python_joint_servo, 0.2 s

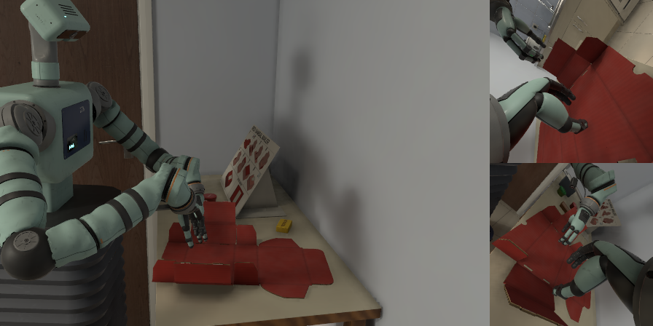R joints 27 52 -25 117 97 -81 -15, 423 -177 147, 22 0 -98, 18 98 4, 46, tips 13 6 105, 18 64 105, 3 64 105. L joints 38 25 -49 104 63 -73 4, 421 -17 72, 22 0 -98, -23 97 -5, 41, tips 13 -12 104, 18 -66 105, 4 -65 105. Torso joints 331. Base. Camera 529 -1098 610, 1 96 -28, 100 0 3
right.servo_j([0.478, 0.901, -0.429, 2.040, 1.689, -1.418, -0.259])
right.gripper.move(0.046)
right.move_thumb(0.013, 0.006, 0.105)
right.move_index(0.018, 0.064, 0.105)
right.move_middle(0.003, 0.064, 0.105)
left.servo_j([0.661, 0.440, -0.854, 1.822, 1.098, -1.277, 0.068])
left.gripper.move(0.041)
left.move_thumb(0.013, -0.012, 0.104)
left.move_index(0.018, -0.066, 0.105)
left.move_middle(0.004, -0.065, 0.105)
torso.move(0.331)
base.move(0.000, 0.000, 0.000)

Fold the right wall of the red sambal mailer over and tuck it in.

right.servo_j([0.236, 0.856, -0.372, 2.258, 1.380, -1.289, -0.338])
right.gripper.move(0.037)
right.move_thumb(0.013, 0.012, 0.105)
right.move_index(0.018, 0.059, 0.105)
right.move_middle(0.003, 0.061, 0.105)
left.servo_j([0.550, 0.576, -0.830, 2.085, 0.983, -1.286, 0.062])
left.gripper.move(0.035)
left.move_thumb(0.013, -0.016, 0.104)
left.move_index(0.018, -0.062, 0.105)
left.move_middle(0.003, -0.063, 0.105)
